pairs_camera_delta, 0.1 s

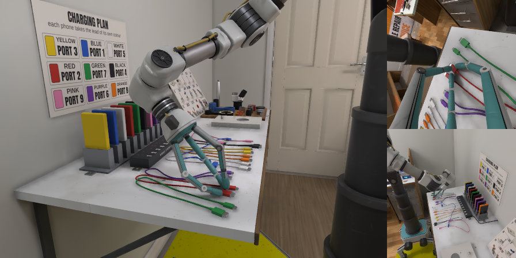R 67 127 565, 61 78 -13, -64 58 51, 14, tips 0 -4 199, 16 8 200, -16 9 199. Base. Camera 286, -2 -97 -25

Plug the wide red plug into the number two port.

position x=+0 y=+5 z=+1 rotation rx=+0.4 ry=-0.1 rz=+0.6 grip=+1 thumb thumb_x=+0 thumb_y=+0 thumb_z=+0 index index_x=+0 index_y=+0 index_z=+0 middle middle_x=+0 middle_y=+0 middle_z=+0 | base forward=+0 left=+0 turn_left=+0.0
